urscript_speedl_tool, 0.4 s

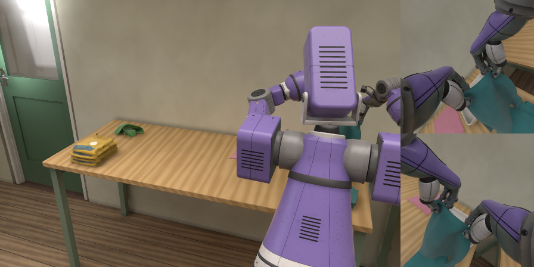R 655 540 1367, -27 96 5, 16 0 99, 2, tips 15 43 122, 22 59 125, 4 59 125, -13 55 122. L 572 524 1400, -4 100 3, -62 0 -78, 5, tips 16 -42 122, 22 -62 125, 4 -62 124, -13 -58 122. Base. Camera 879, -1 39 92, 100 1 0

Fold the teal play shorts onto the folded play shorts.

speedl(in_tool([-0.046, 0.005, 0.034, -0.01, -0.03, -0.01]), a=5) # right
rq_move(254) # right
set_thumb([0.000, 0.000, 0.000]) # right
set_index([0.000, 0.000, 0.000]) # right
set_middle([0.000, 0.000, 0.000]) # right
set_ring([0.000, 0.000, 0.000]) # right
speedl(in_tool([0.027, -0.023, 0.049, 0.00, 0.02, 0.00]), a=5) # left
rq_move(255) # left
set_thumb([0.000, 0.000, 0.000]) # left
set_index([0.000, 0.000, 0.000]) # left
set_middle([0.000, 0.000, 0.000]) # left
set_ring([0.000, 0.000, 0.000]) # left
set_base([0.000, 0.000, 0.000])
